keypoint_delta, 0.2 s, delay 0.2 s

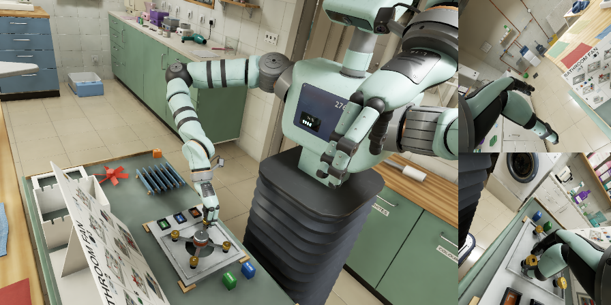R 23 607 643, -1 100 1, 42 1 -91, 14, tips 13 20 104, 13 59 105, 5 36 59. L 151 143 263, 0 100 0, 76 0 65, 81, tips 13 10 103, 18 -89 104, 3 -90 105. Base. Camera 1512, 7 51 86, 99 -14 0

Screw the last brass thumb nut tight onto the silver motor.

R497498498480501483522501515t500499501i500500500m500500503 L500501499 B500500500
